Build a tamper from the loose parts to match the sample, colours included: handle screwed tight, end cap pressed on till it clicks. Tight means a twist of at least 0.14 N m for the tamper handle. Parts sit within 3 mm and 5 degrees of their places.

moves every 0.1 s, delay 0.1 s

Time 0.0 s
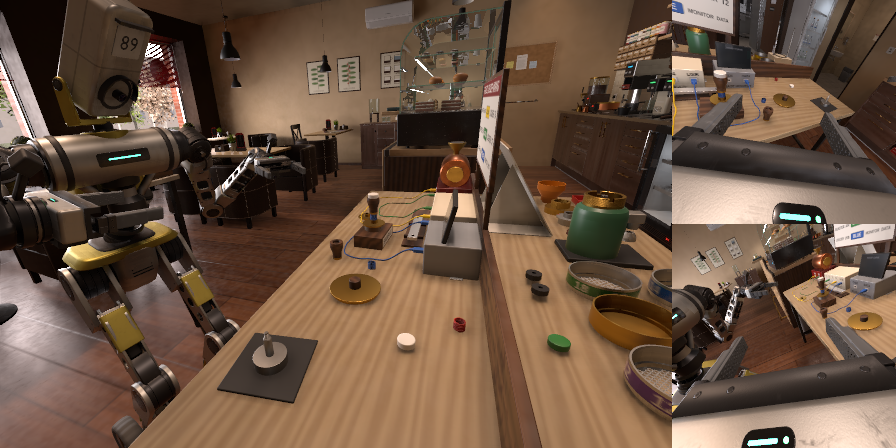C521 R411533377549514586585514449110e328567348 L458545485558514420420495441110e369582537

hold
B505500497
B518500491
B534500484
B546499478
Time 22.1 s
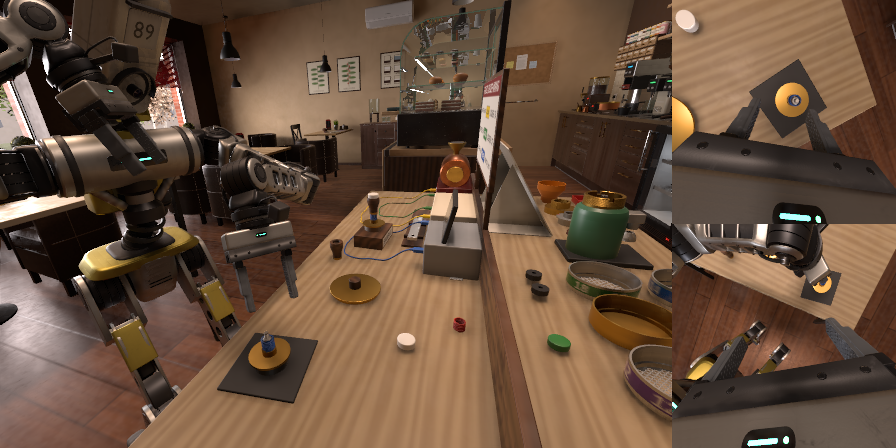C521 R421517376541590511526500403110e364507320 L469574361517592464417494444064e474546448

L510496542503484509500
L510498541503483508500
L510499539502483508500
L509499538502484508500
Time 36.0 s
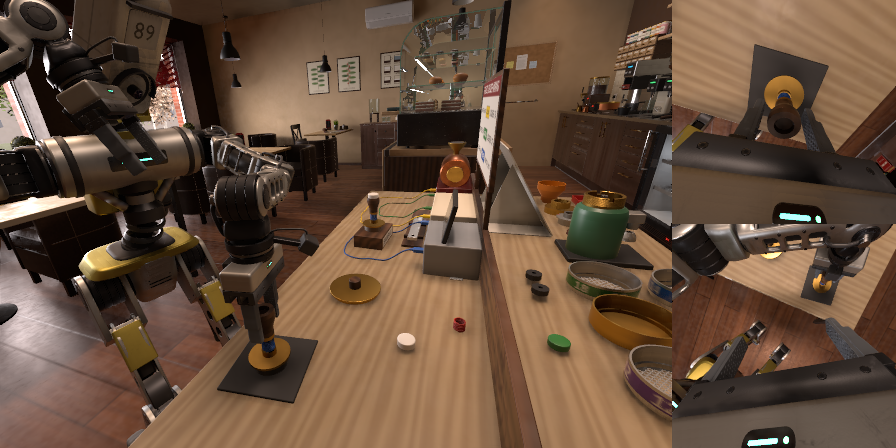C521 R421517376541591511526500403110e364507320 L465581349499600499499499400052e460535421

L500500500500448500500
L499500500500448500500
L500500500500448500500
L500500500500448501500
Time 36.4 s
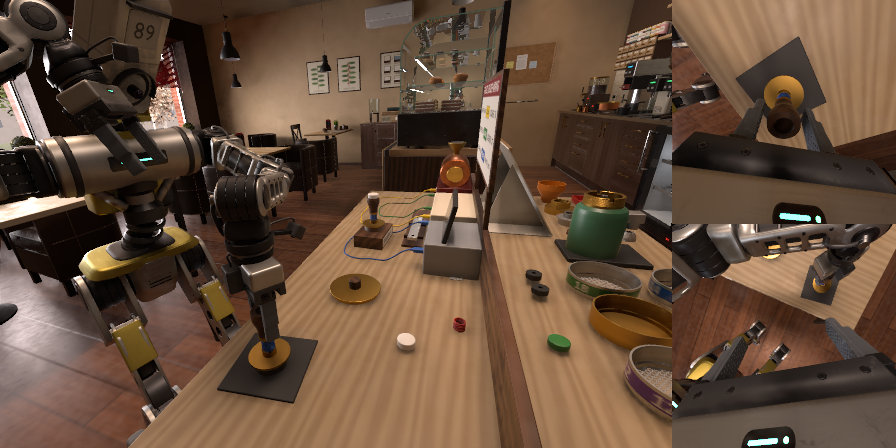C521 R421517376541591511526500403110e364507320 L465581349500600499563499423052e460536421

L500500500500451501500
L500500500500470500500
L500500500500490500500
hold
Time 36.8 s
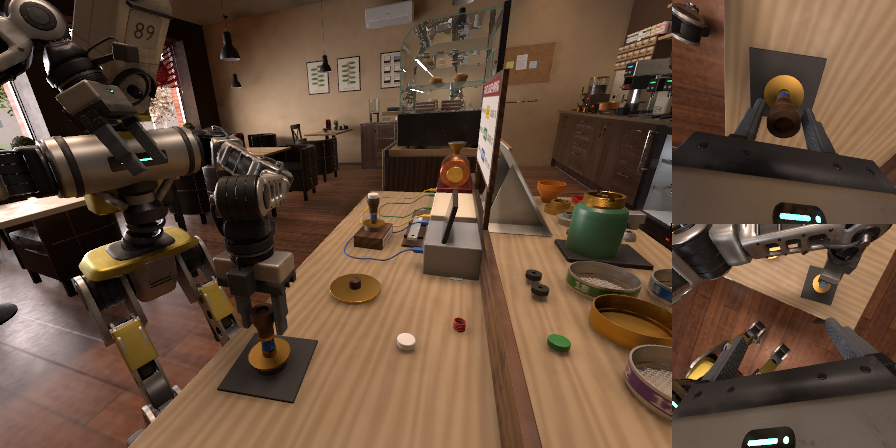C521 R421517376541591511526500403110e364507320 L465581349500600499595500469052e459537421

hold
L500500500501500500460
L500500500501500500460
L500500500500500500462
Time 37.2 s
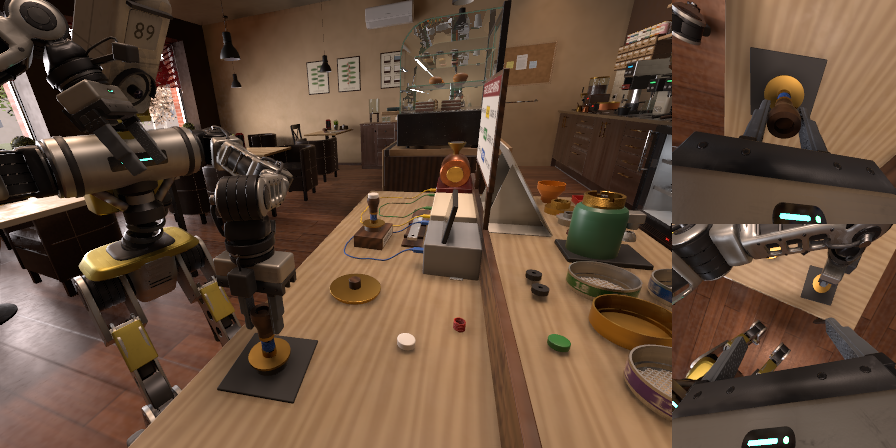C521 R421517376541591511526500403110e364507320 L465581349500600500595500469038e459537420

hold
L500500500500513500500
L500501500500535500500
L500501500500549500500
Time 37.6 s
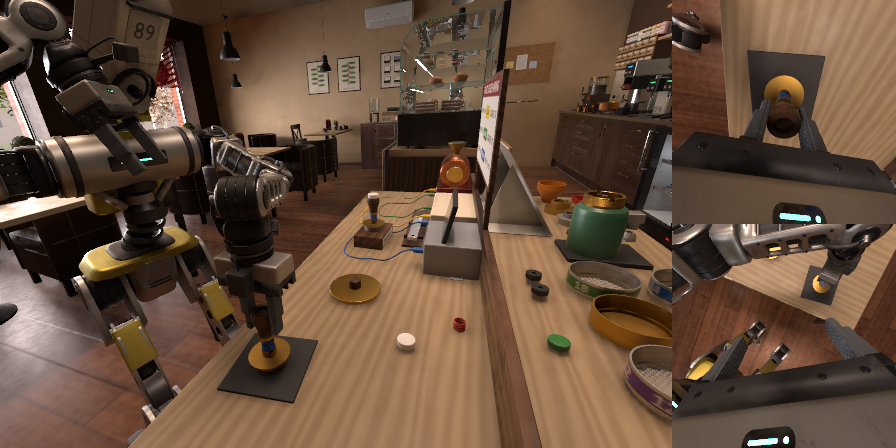C521 R421517376541591511526500403110e364507320 L465581349500600500585500447038e459536421

L500501500500554500500
L500502500500555500500
L500502500500555500500
L500502500500555500500
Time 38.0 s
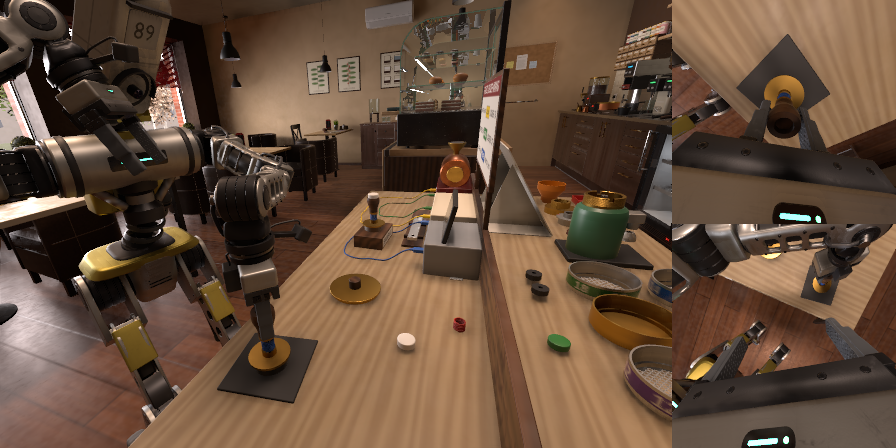C521 R421517376541591511526500403110e364507320 L465581349499600500518500402038e460534421

L500503500499555500500e501502501
L500503500499555500500
L500503500499555499500
L500503500499555500500
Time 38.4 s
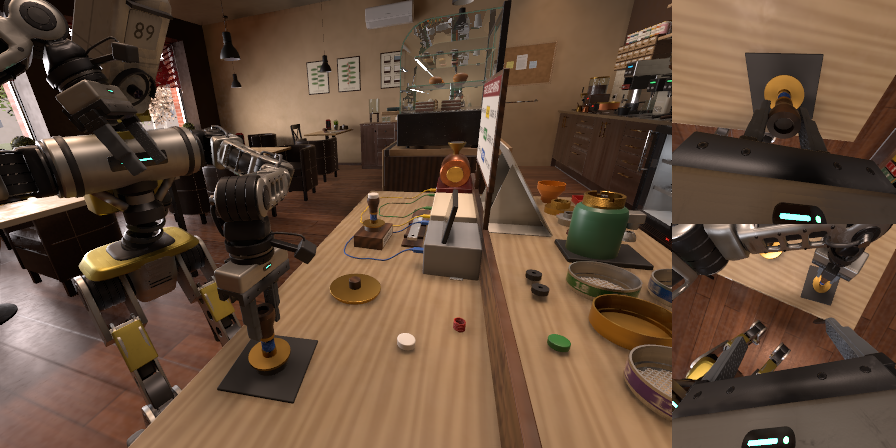C521 R421517376541591511526500403110e364507320 L465581349500600500448500415038e460534421

L500503500500555500500
L500503500500555500500
L500503500500555500500
L500503500500555500500
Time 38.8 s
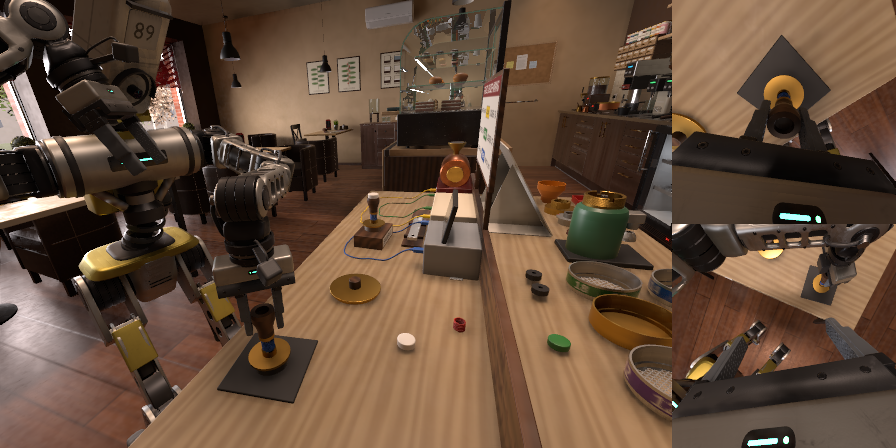C521 R421517376541591511526500403110e364507320 L465581349500600500400500491038e461531421

L500503500500555500500
L500503500500555500500
L501503500500555500500
L501503500500555500500
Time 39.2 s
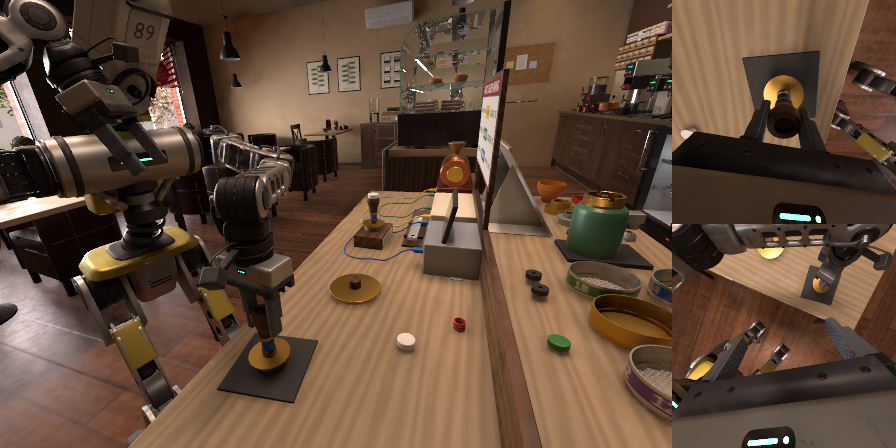C521 R421517376541590511526500403110e364507320 L465581349500600500427500568038e461530421

L501503500499555500500
L501503500499555500500
L501503500500555499500
L501503500500555499500
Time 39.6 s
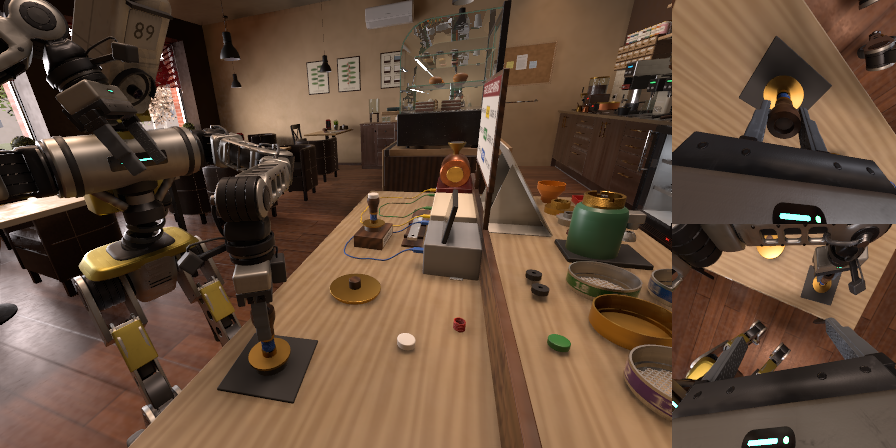C521 R421517376541590511526500403110e364507320 L465581349499600500491500600038e462529422

L500503500499555500500
L500503500499555500500
L500503500500555500500e499504500
L500503500500542500500
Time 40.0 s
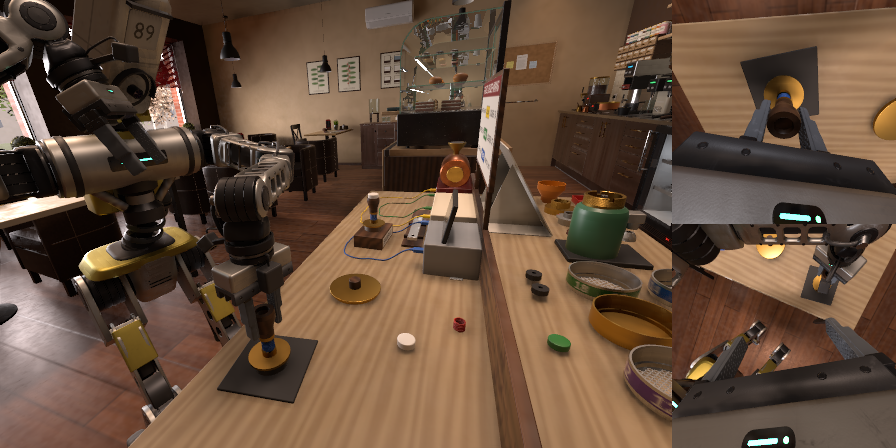C521 R421517376541590511526500403110e364507320 L465582349500600500575500566038e462528422

L500503500500520500500
hold
hold
L500503500500500500515
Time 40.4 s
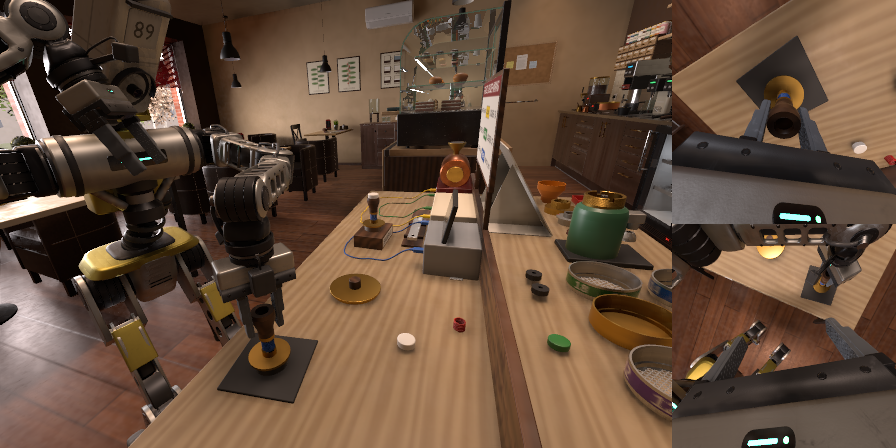C521 R421517376541591511526500403110e364507320 L465582349500600500586500552038e462528422

hold
hold
hold
L500499500500496500500
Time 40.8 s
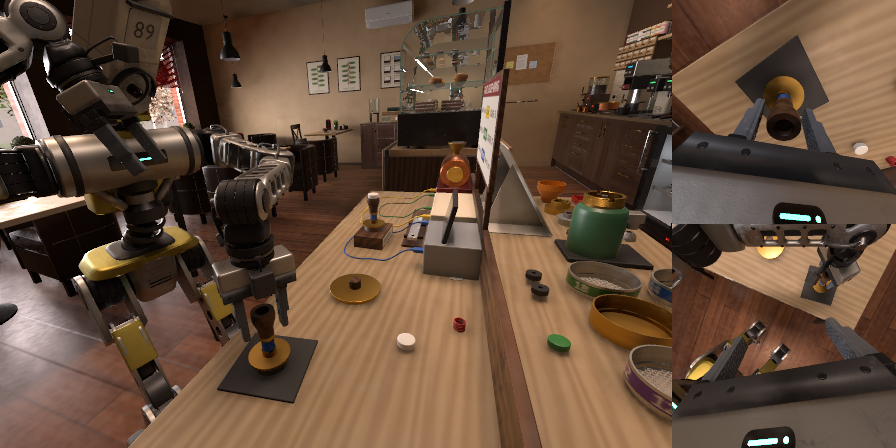C521 R421517376541591511526500403110e364507320 L465582349500600500586500552053e462529422

L500499500500477500500
L500499500500456500500
L500499500500447500500
L500499500500445501500
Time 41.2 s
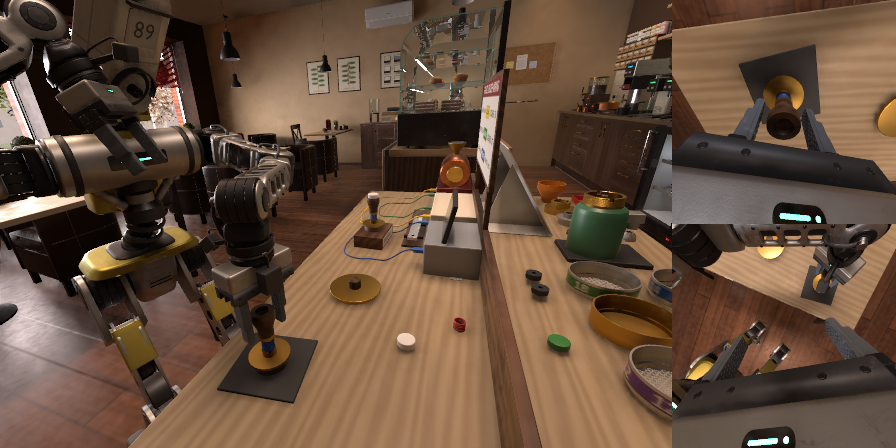C521 R421517376541591511526500403110e364506320 L465582350500600500555500584053e462529422

L500499499500445501500
L500499500500445500500
L499500500500445500500
L500500500500445500500
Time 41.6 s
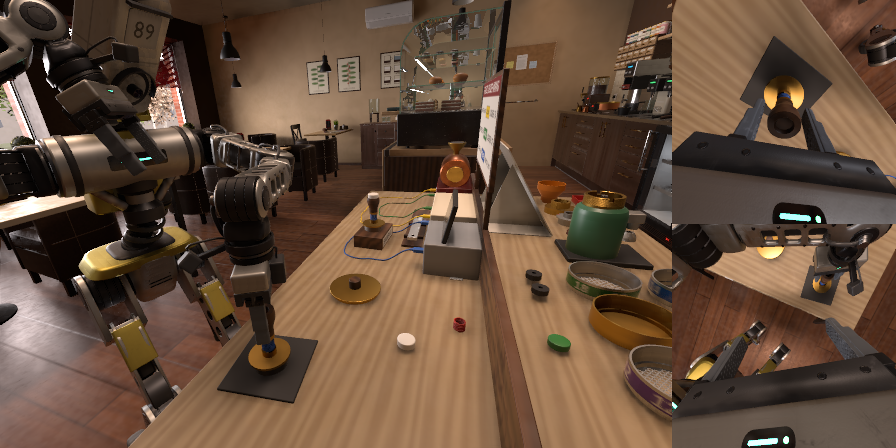C521 R421517376541591511526500403110e364506320 L465582349500600499465500594053e462530422

L500500500500445500500
L500500500500445500500
L500501500500445500500
L500501500500445501500
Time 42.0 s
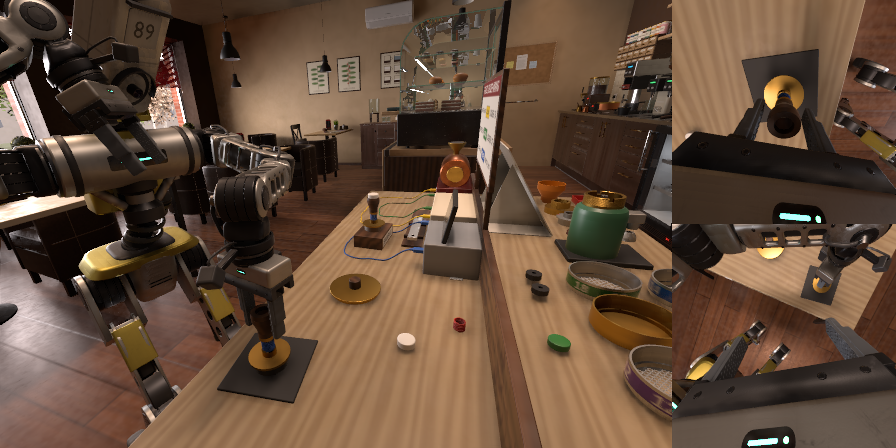C521 R421517376541591511526500403110e364507320 L465582349500600499407500537053e462530422

L500500500500445501500e499506500
L500499500500445500500
L500500500501445500500
L500500500501445500500
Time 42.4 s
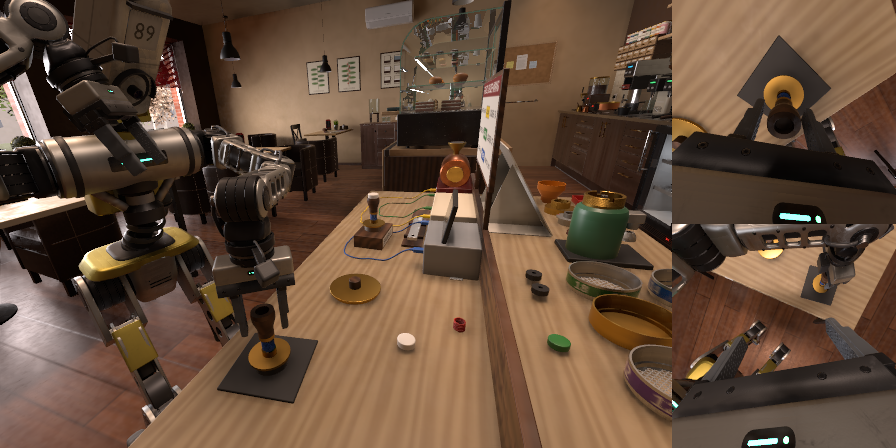C521 R421517376541591511526500403110e364507320 L465581349499600500410499456053e461532421

L500501500500446500500
L500500500500446500500
L500500500500445500500
L500500500500445500500
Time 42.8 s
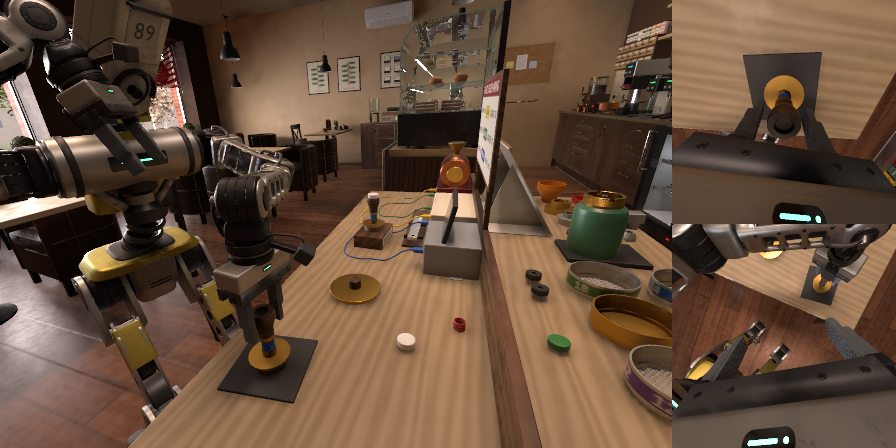C521 R421517376541591511526500403110e364507320 L465582349500600500472499404053e461533421

L500500500500445500500e497507499
L500500500500445500500
L499500500500445501500
L500500500500445501500
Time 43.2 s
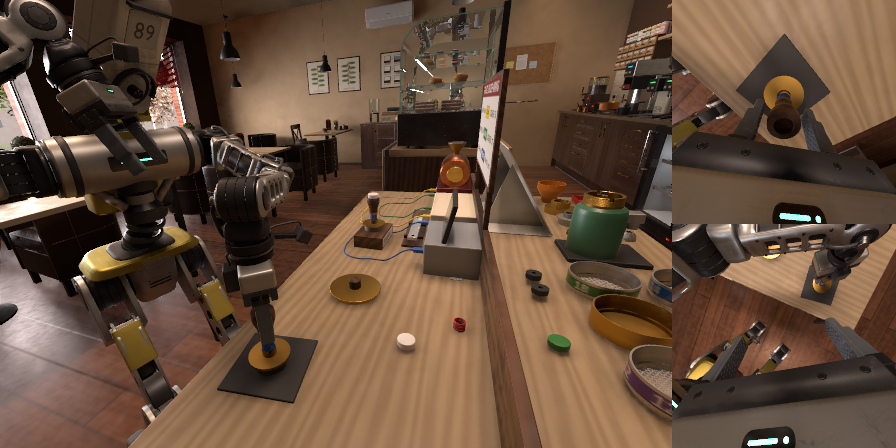C521 R421517376541591511526500403110e364507320 L465581349500600499553499415053e460536421

L500501500501445500500
L500500500501449500500
L500500500500468500500
hold
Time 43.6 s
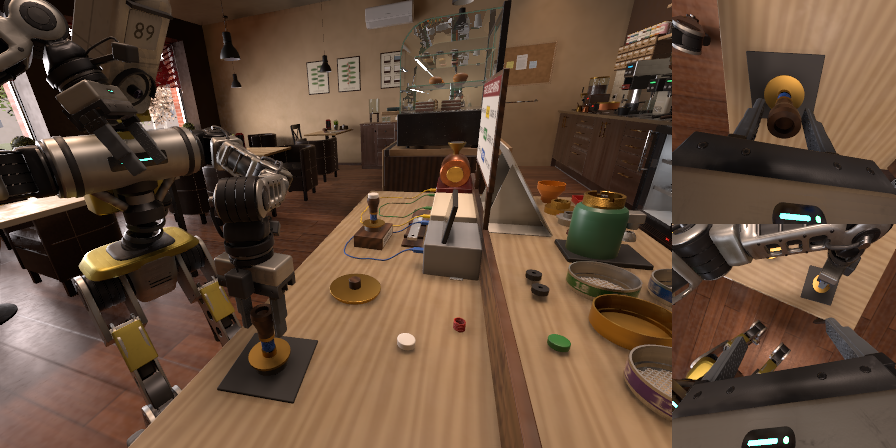C521 R421517376541591511526500403110e364507320 L465582349500600500594500465053e459537421

hold
hold
L500500500500500500460
L500500500500500500460
L500500500500500500460
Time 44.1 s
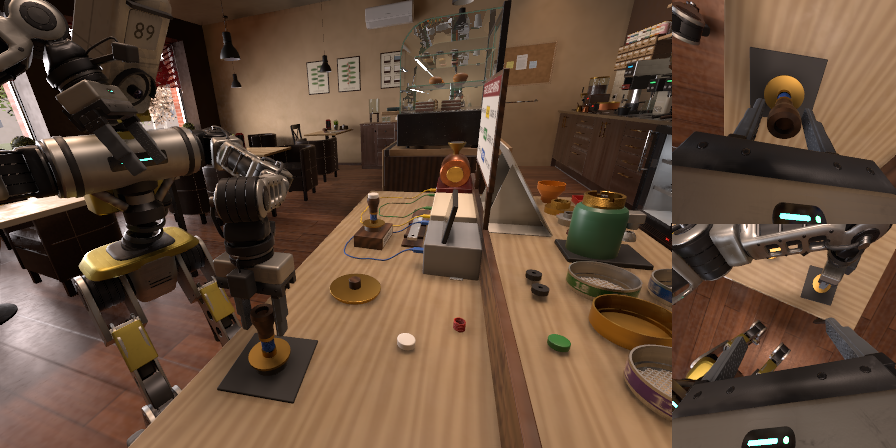C521 R421517376541591511526500403110e364507320 L465582349500600500595500469038e459537421

L500500500500500500490
L500500500500513500490
L500500500500535500490
L500501500500550500500
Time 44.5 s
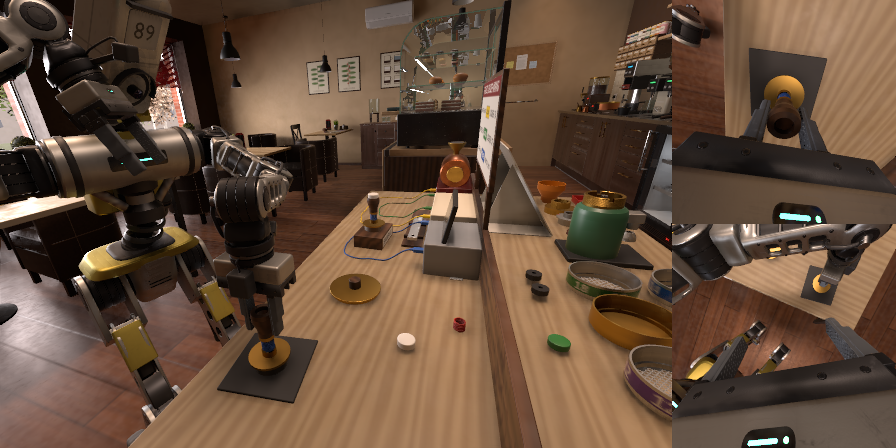C521 R421517376541591511526500403110e364507320 L465582349500600500589500455038e459537421

L500501500500554500500
L500502500500554500500
L500502500499555500500
L500502500499555500500
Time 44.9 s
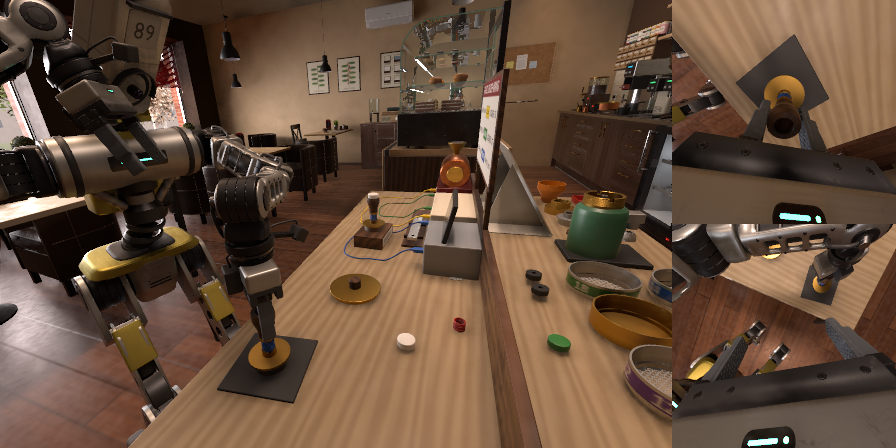C521 R421517376541591511526500403110e364507320 L465582349499600500538500408038e460535421

L500502500499555499500
L500503500499555499500
L500503500500555500500e500500500
L500503500500555500500
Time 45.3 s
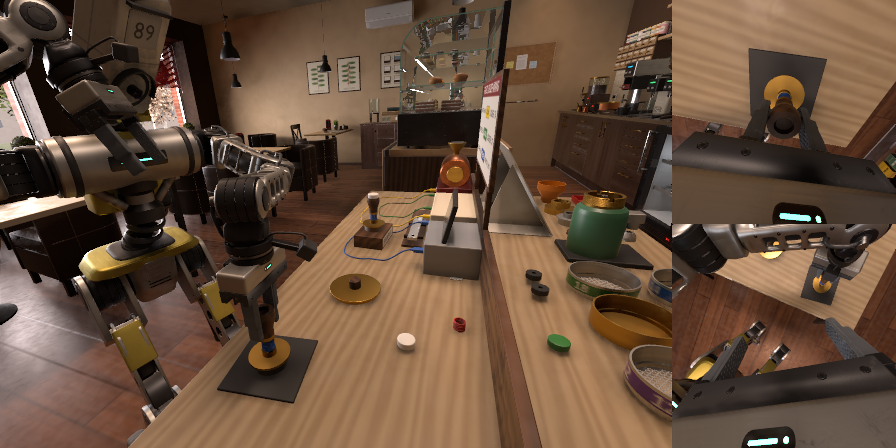C521 R421517376541591511526500403110e364507320 L465582349500600500448500415038e461533421

L500503500499555500500
L500503500500555500500
L500503500500555500500
L500503500500555500500
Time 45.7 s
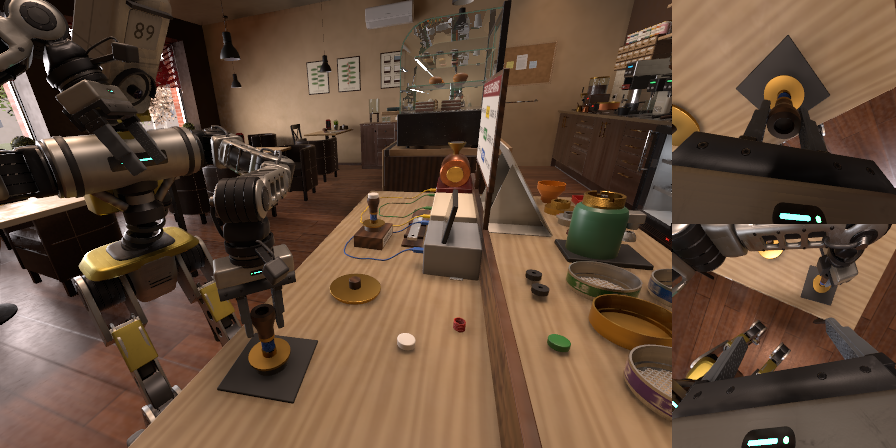C521 R421517376541591511526500403110e364507320 L465582349500600500402500481038e461531422

L500503500500555500500
L500503500500555500500
L500503500500555500500
L500503500500555500500
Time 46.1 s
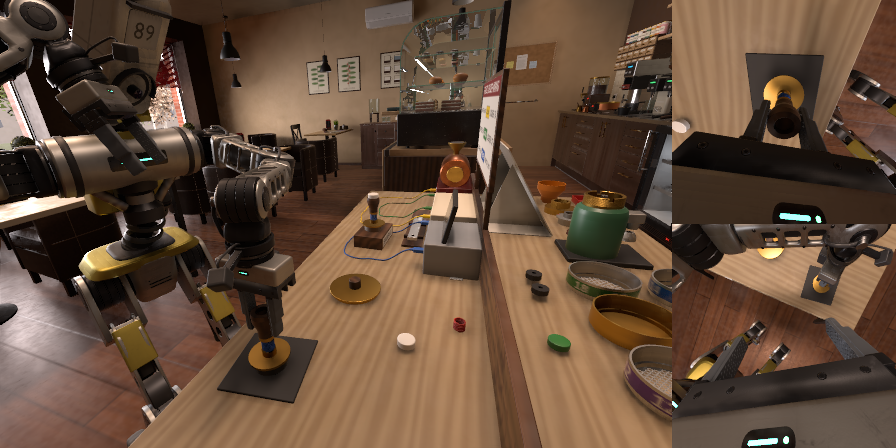C521 R421517376541591511526500403110e364507320 L465582349500600499420500560038e462530422

L500503500500555500500
L500503500500555500500
L500503500500555499500
L500503500500555499500e500501500
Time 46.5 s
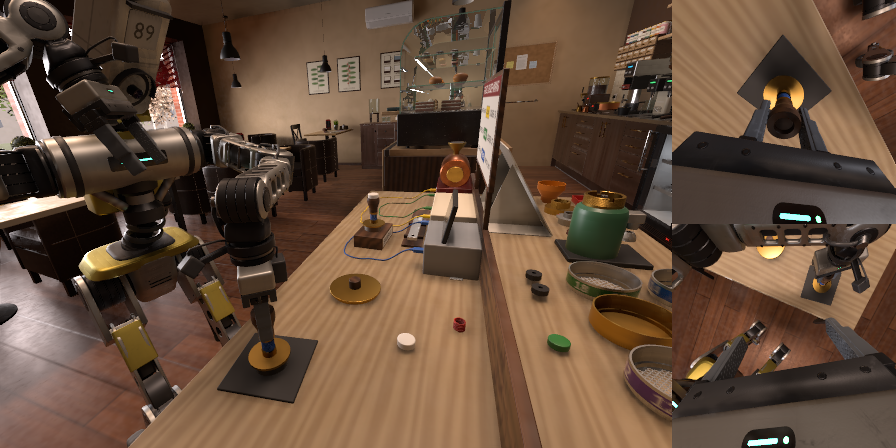C521 R421517376541590511526500403110e364507320 L465582349499600500480500598038e462529422

L500503500500555500500
L500503500500555500500
L500503500500555500500
L500503500500543500500
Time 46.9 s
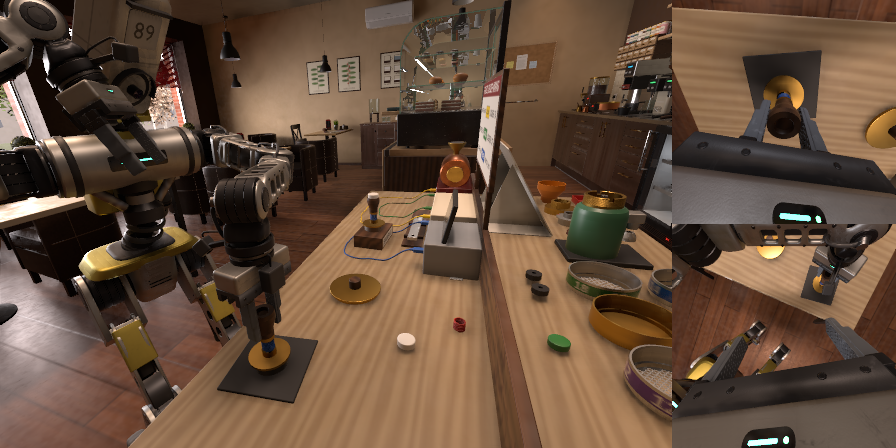C521 R421517376541590511526500403110e364507320 L465582349500600500567500574038e462528422

L500503500500521500500
hold
hold
L500503500500500500514
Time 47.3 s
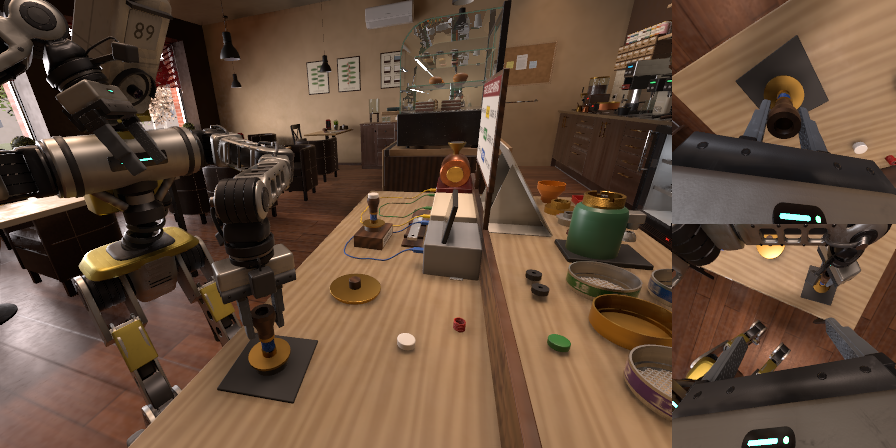C521 R421517376541590511526500403110e364507320 L465582349500600500586500551038e462528422

hold
hold
hold
L499499500500495500500
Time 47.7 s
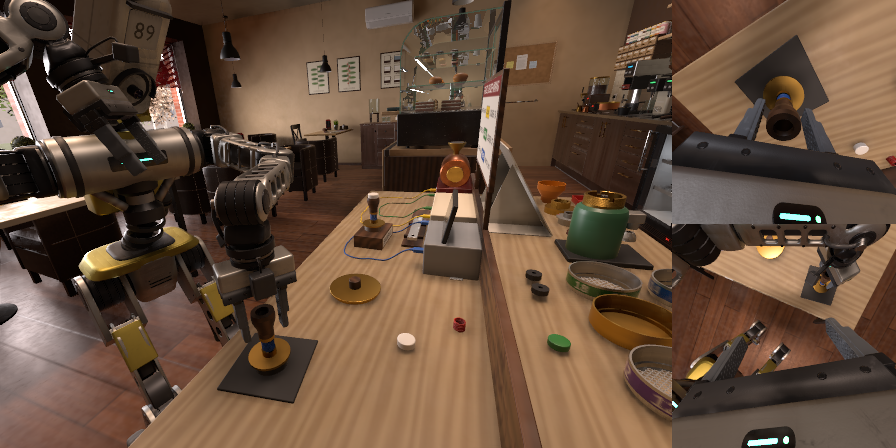C521 R421517376541591511526500403110e364507320 L465583349500600500586500551052e462528422

L500499500500476501500
L500499500500456501500
L500499500500447500500
L500499500500446500500e499506499
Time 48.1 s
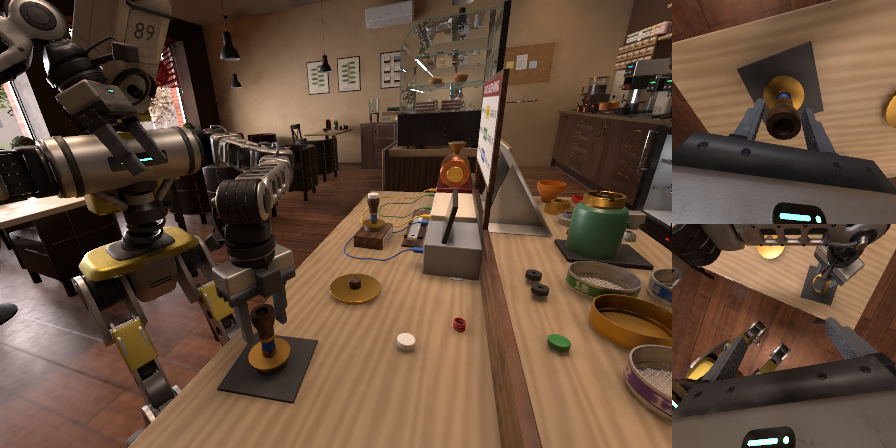C521 R421517376541591511526500403110e364507320 L465582349499600500555501584052e462528422

L500499500500445500500
L500500500500445500500
L500499500500445500500
L500499500500445500500
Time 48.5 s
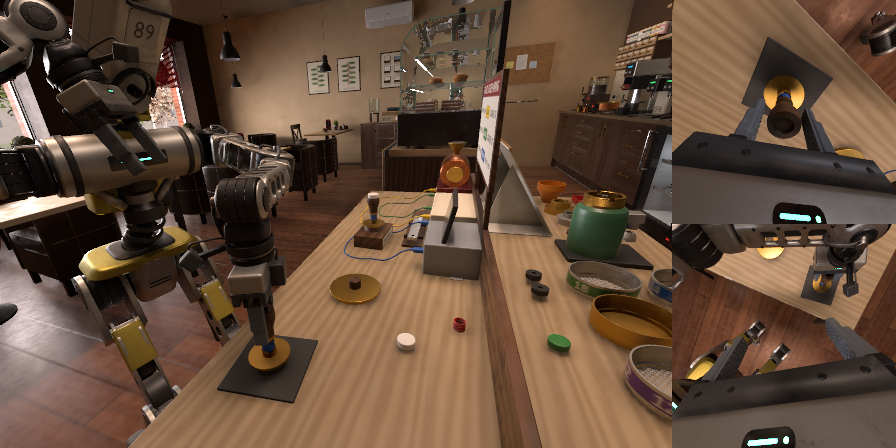C521 R421517376541591511526500403110e364507320 L465582349500600499475500597052e462530422

L500499500500445500500
L500500500500445501500
L500500500500445501500
L500500500500445500500
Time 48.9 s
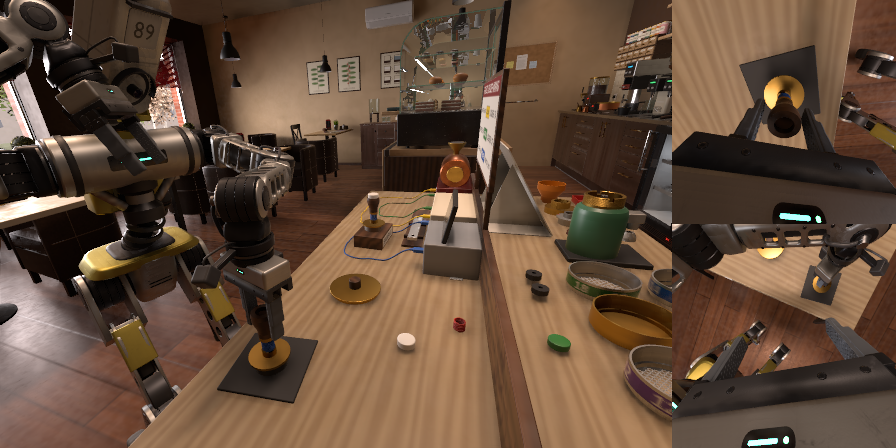C521 R421517376541591511526500403110e364507320 L465582349499600499411500546052e462531422

L500500500500445500500
L500500500500446500500
L500500500501446500500
L499500500500445500500
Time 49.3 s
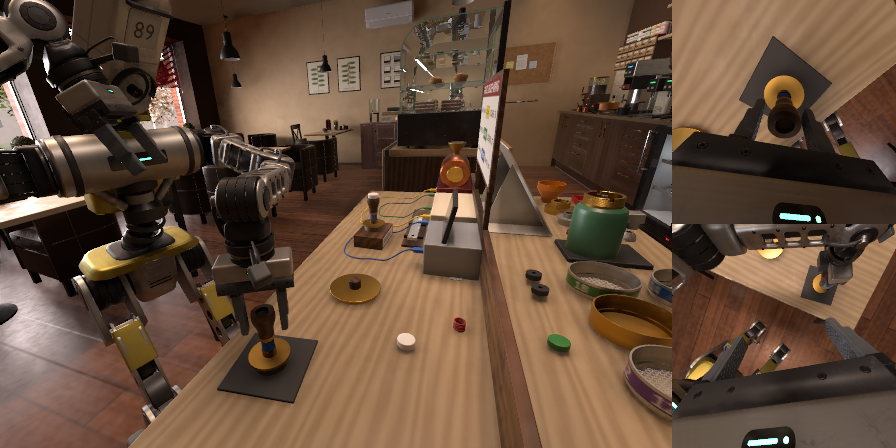C521 R421517376541591511526500403110e364507320 L465582349500600499406500466052e461532421

L500501500500445500500
L501501501500445501500e498508498
L500500500500445501500
L500500500500445500500
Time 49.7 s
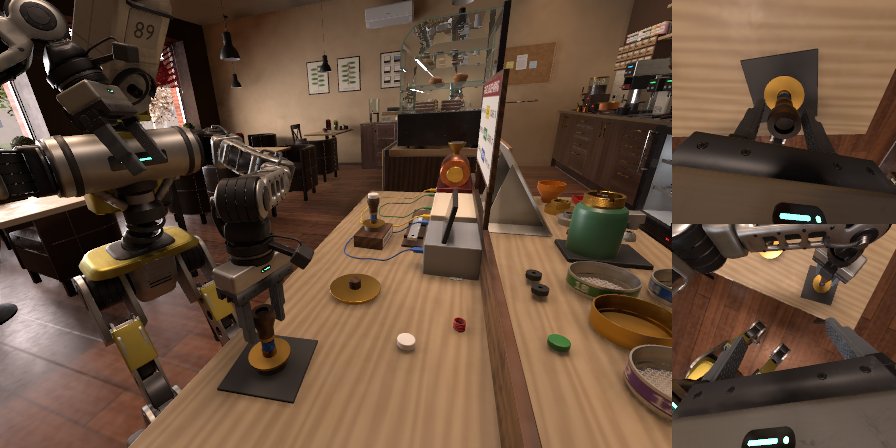C521 R421517376541591511526500403110e364507320 L465582350499600499453499412052e461534421

L500500500501445500500
L500500500501445500500
L500500500500445500500
L499500500500445500500
